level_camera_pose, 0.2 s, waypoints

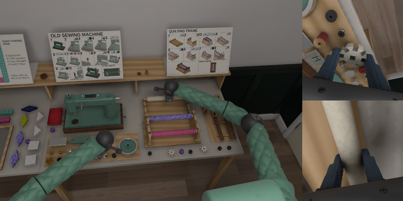R 158 1305 1056, -3 94 33, -11 -33 94, 33. L -220 1265 613, -18 98 11, -52 0 -85, 44. Base. Camera 1391, 3 78 62, 100 -4 0
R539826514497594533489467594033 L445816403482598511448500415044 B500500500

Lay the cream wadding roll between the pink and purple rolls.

R540819503497595531489469595000 L445816403482598511448500415034
